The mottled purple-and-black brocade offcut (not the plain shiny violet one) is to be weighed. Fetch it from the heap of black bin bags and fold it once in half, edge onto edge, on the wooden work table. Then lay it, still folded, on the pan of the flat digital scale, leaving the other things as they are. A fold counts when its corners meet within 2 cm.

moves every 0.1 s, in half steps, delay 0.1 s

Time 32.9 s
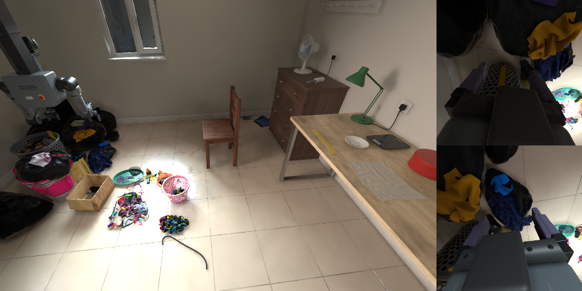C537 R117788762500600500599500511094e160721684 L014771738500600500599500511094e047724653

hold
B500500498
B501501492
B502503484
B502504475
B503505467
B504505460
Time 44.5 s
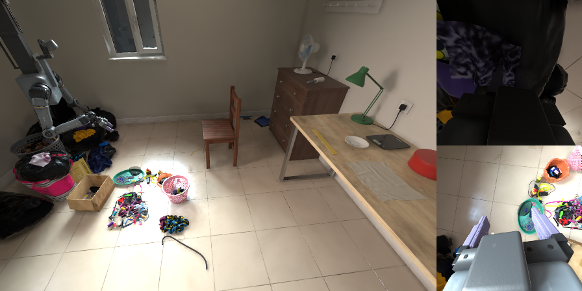C537 R226755663551582525544500410094e123727602 L054836822494600497588507546019e078725756

L503506496500500500490
L503506496502500499491
L503506496501500497495
hold
L503506496500500500500
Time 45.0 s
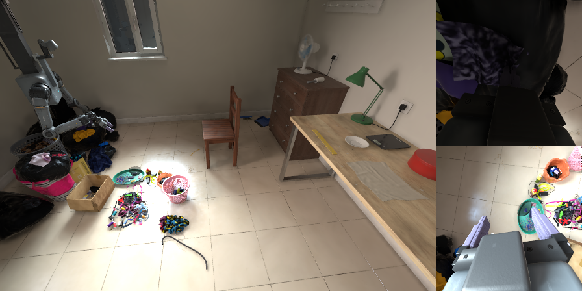C537 R226755663551582525544500410094e123727602 L054836822494600497588507546002e078725756

hold
hold
L503504496
hold
hold
hold
L503506496
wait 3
L502504495
hold
hold
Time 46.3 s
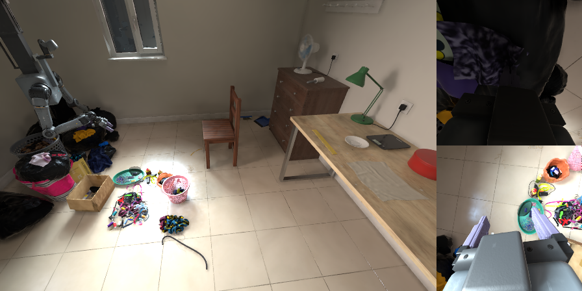C537 R226755663551582525544500410094e123727602 L054836822494600497588507546002e078725756

L503506496
hold
hold
hold
hold
L503504496
hold
hold
L503506496
hold
hold
hold
L503504496
hold
hold
L503506496
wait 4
L503504496
hold
hold
L503506496
hold
hold
hold
L502500499
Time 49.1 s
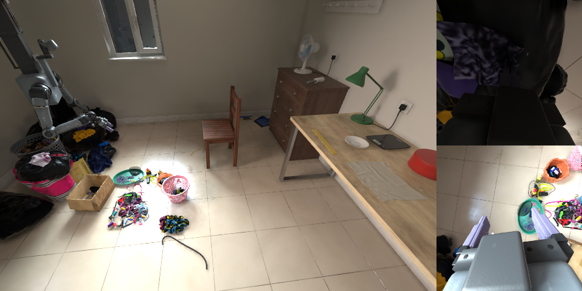C537 R226755663551582525544500410094e123727602 L054836822494600497588507546002e078725756

Le480502488
Le463504484
Le463502486
Le463500491
Le461498496
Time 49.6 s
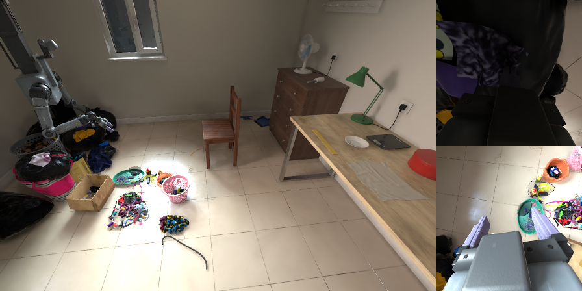C537 R226755663551582525544500410094e123726602 L054836822494600497588507546002e070725753

Le462494501
Le463492507
Le465490510
Le465488515
Le465486519
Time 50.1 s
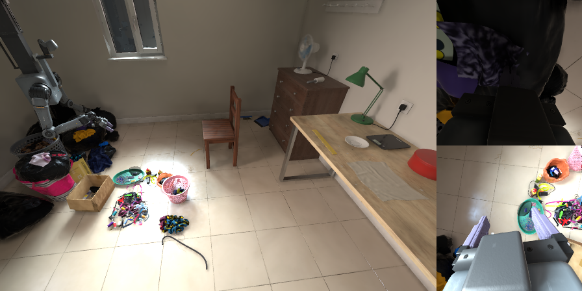C537 R226755663551582525544500410094e123726602 L054836822494600497588507546002e060723755

Le469484522
Le472484527
Le475482530
Le478480530
Le482480533
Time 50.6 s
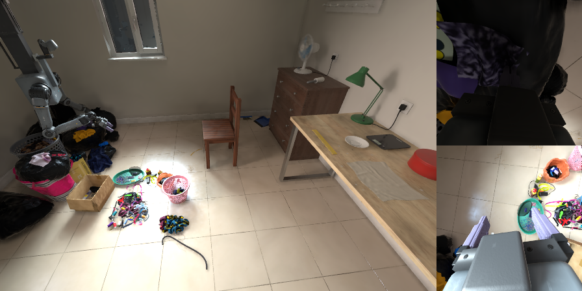C537 R226755663551582525544500410094e123726602 L054836822494600497588507546002e053718762

Le484480534
L499494498
L501484497
L500466496500504500500
L498446497502510499500
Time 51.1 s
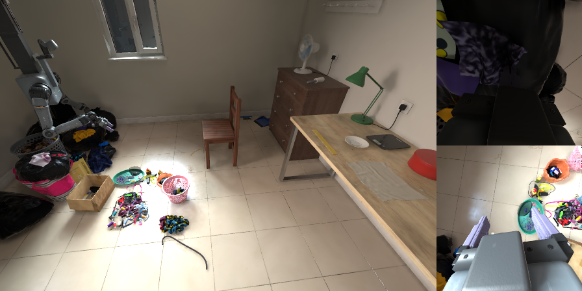C537 R226755663551582525544500410094e123727602 L054832821494600497589507545002e046715763

L494428501503514498500e440484467
L491420500504518500500
L496416500504520500500
L503416498504522500500
L510422497504524500500
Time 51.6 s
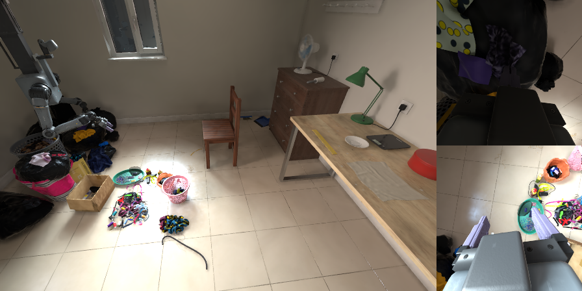C537 R226755663551582525544500410094e123727602 L053810821494600503595505530002e031710754

L516430496504526500500
L520440498506530499500
L522448499506534499500
L528454496507534501500
L532458496509534500500
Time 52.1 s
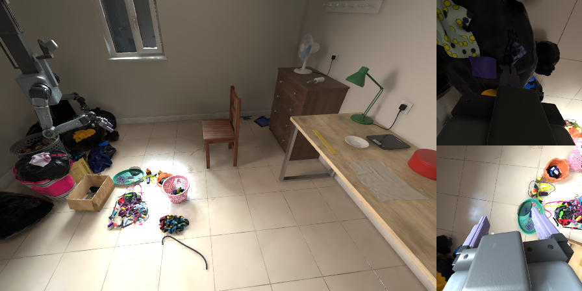C537 R226755663551582525544500410094e123727602 L059794820496599510600504501002e024705750

L536460494508534498500
L537458493507534501500
L536458494507534501500
L537460496508534498500
L538460495508534498500
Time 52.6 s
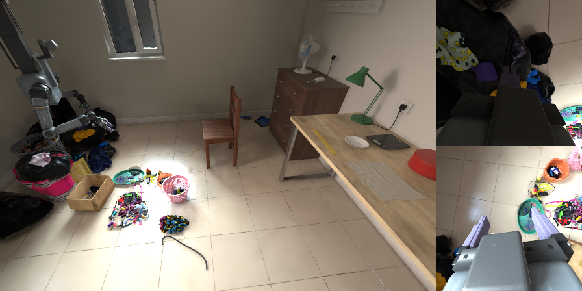C537 R226755663551582525544500410094e123727602 L069782818501598519595505469002e019701749

L537460493507534501500
L537458493507534501500
L537458493509534500500
L538460495509534500500
L537460493507534501500
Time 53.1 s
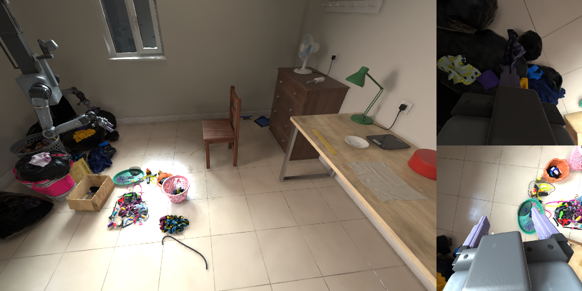C537 R226755663551582525544500410094e123727602 L079771816508596525580509441002e016697751

L537460493506534499500
L540458494508534498500
L539458492509534500500
L536460491507534501500e493480524
L537460493507534501500e489468534
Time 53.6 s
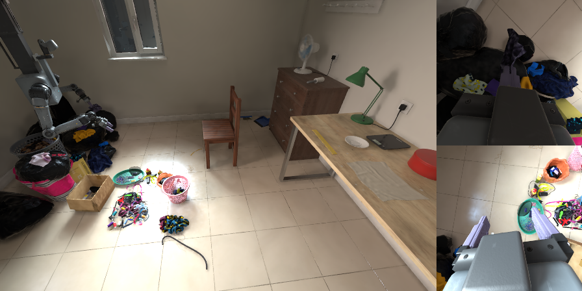C537 R226755663551582525544500410094e123727602 L090759813517594528557514419002e014693755

L538458495507534501500e491472533
L533464493506530499500e497480524
L527472494504524500500
L516484496502514499500
L506494499
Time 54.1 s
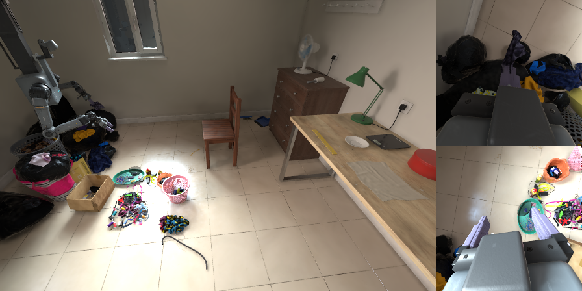C537 R226755663551582525544500410094e123727602 L097751812524593528535518408002e013687762

hold
L500500500
hold
hold
hold
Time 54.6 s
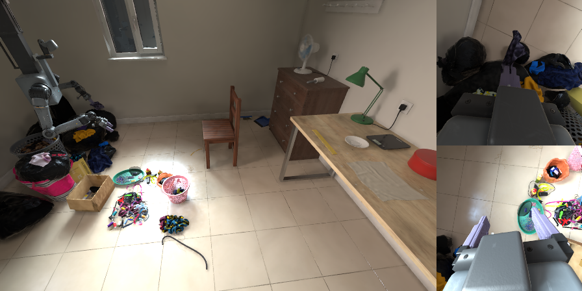C537 R226755663551582525544500410094e123727602 L098751812524593528535518408002e013688762

hold
hold
R500494500e500494500 L500494500
R500488500e500486500 L500488500e500488496
R500480500e500480500 L500480500e500482496
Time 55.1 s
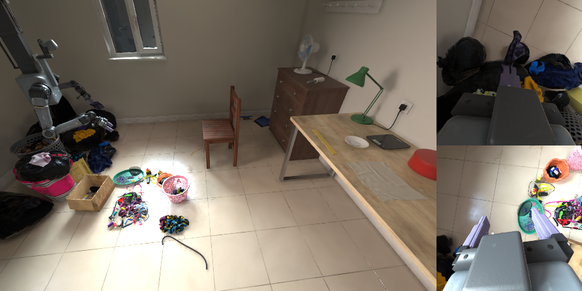C537 R226754663551582525544500410094e123725602 L098749812525593528535518408002e013686762

R500476500e500474500 L500474500e499474498
R500468500e502468499 L500468500e499466498
R500462500e500462500 L500462500e500462500
R500456500e499460503 L500456500e498458501
R500450500e498460508 L501450502e499454503
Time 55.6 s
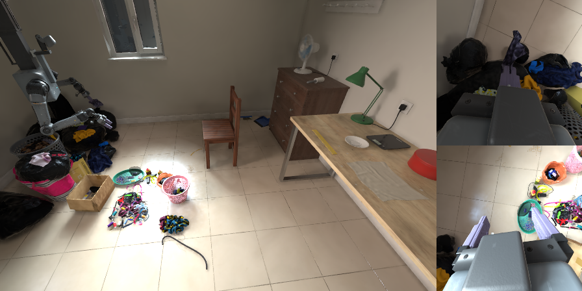C537 R226744663551582525544500410094e123716603 L098739812525593528535518408002e013677762

R500450500e499460507 L500450500e499454503
R500454500e499460503 L500454500e499456503
R500458500e500460500 L500460500e500458500
R500462500e502460499 L500462500e499460498
R500462500e500460500 L500460500e499460498
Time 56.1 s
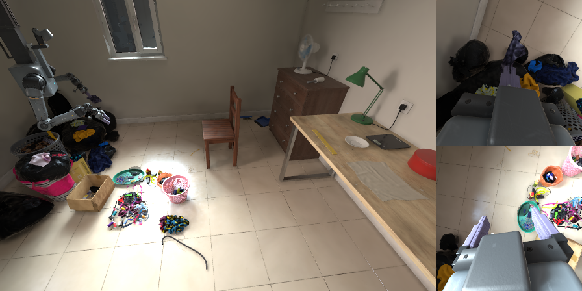C537 R226731663551582525543500410094e122705604 L098727812525593528535518408002e013665763

R500458500e500460500 L500458500e500460500
R500460500e501460497 L500462500e499460498
R500460500e500460500 L500460500e499460498
R500462500e500460500 L500460500e499460498
R500460500e500460500 L500458500e500458500
